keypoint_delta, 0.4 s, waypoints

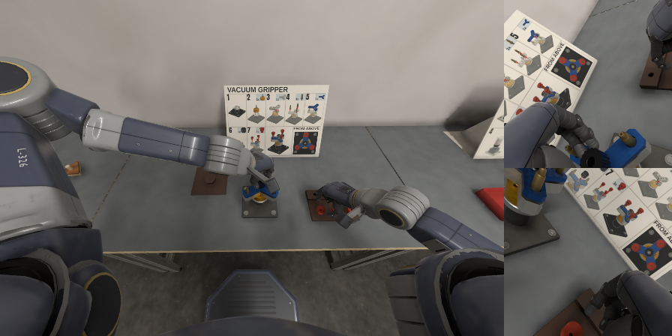R 244 526 246, 0 100 0, -39 0 92, 27, tips 15 18 124, 15 76 126, 6 44 74, -10 40 66, -22 39 59. L 27 447 295, -1 100 0, -63 0 -77, 23, tips 16 -28 124, 24 -66 125, 6 -65 125, -10 -41 58, -21 -40 52. Base. Head 0 52. Camera 590, 0 79 61, 100 0 0

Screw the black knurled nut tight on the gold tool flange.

R500500500499500504503500496t500500500i500500500m500500500r500500500l500500500 L501500500500500523499501476t500485496i499508498m500507498r499499499l500500500 B500500500
